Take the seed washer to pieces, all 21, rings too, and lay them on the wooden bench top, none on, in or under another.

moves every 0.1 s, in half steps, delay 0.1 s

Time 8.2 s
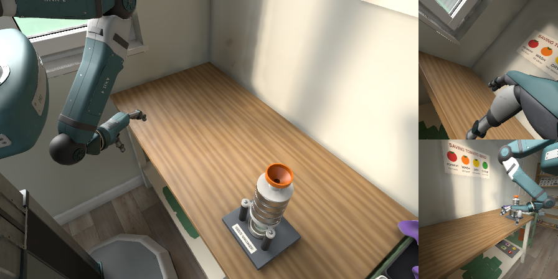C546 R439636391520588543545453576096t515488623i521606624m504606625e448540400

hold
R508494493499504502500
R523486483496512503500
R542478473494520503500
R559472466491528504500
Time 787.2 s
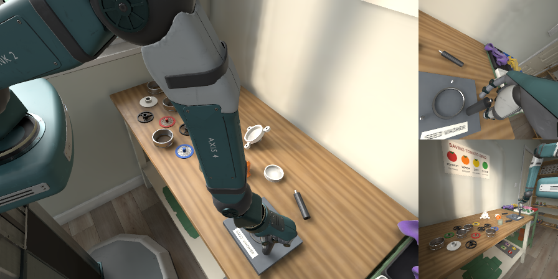C546 R541650311500600500599500485007t502531624i528561625m507545569e486513315

Rt510499500i491501500
Rt505505499i497495499
Rt502511498i501489498
Rt501512498i502488498
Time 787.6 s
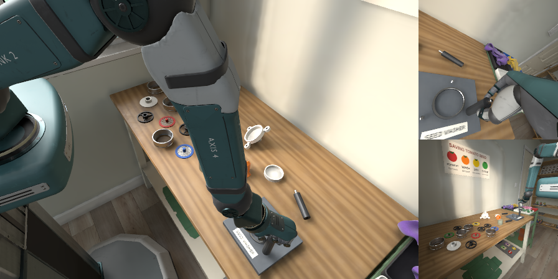C546 R541650311500600500599500485012t516527624i515564625m507545569e486513315

Rt498509498
Rt497509498
Rt497510498i502490497
Rt497510498i503490497
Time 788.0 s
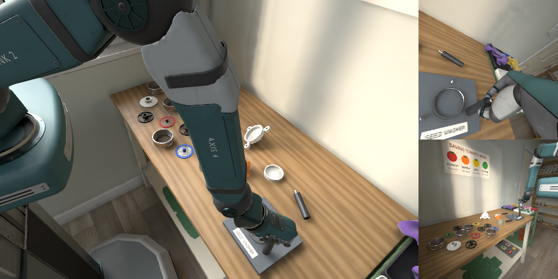C546 R541650311500600500599500485008t514530624i516561626m507545569e486513315

Rt497511498i504489497
Rt498512498i505489497
Rt499513498i504488497
hold
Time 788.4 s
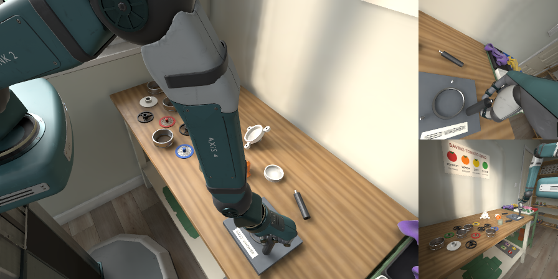C546 R541650311500600500599500485005t507531624i522559626m507545569e486513315

Rt502512499i499489497
Rt497501500i503499499
Rt495498500i504502500
Rt497496500i503504500
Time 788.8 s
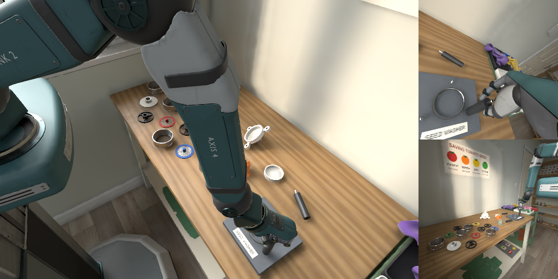C546 R541650311500600500599500485000t502536624i527555625m507545569e486513315

Rt502493500i498507500
Rt510492500i491508500
Rt515493500i487507500
Rt513496500i489503500
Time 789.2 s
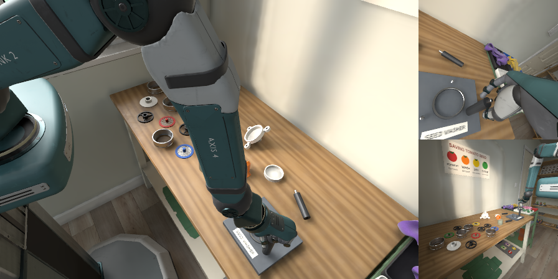C546 R541650311500600500599500485009t504530624i526563625m507545569e486513315

Rt507502499i494497499
Rt502508499i499491499
Rt501512498i502488498
Rt498510498i502489498
